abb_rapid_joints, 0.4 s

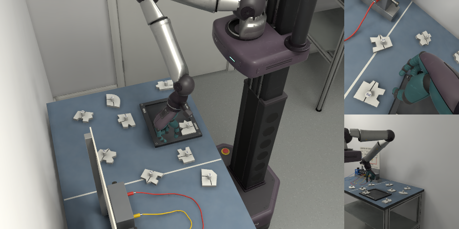R joints 33 87 43 119 35 -53 -56, 405 100 92, -21 13 -97, 96 -13 -23, 18, tips 15 24 124, 16 70 126, 6 43 74, -10 40 66, -22 39 60. Torso joints 964. Camera 854 1059 1378, -29 -61 -74, -90 43 0
MoveAbsJ [32.9,86.7,43.2,119.1,34.9,-52.6,-56.0], vmax, fine, tool0;
g_MoveTo 17.8;
Set_thumb [15.0,23.7,124.2];
Set_index [15.5,69.8,125.7];
Set_middle [6.3,43.3,74.4];
Set_ring [-9.7,39.9,66.1];
Set_little [-21.6,39.2,59.8];
Set_torso [964.5];

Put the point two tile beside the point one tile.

MoveAbsJ [12.8,93.7,51.9,97.6,49.6,-73.6,-44.4], vmax, fine, tool0;
g_MoveTo 17.9;
Set_thumb [15.2,23.7,124.9];
Set_index [14.7,70.2,125.7];
Set_middle [6.3,43.3,74.5];
Set_ring [-9.7,39.9,66.6];
Set_little [-21.3,39.2,60.3];
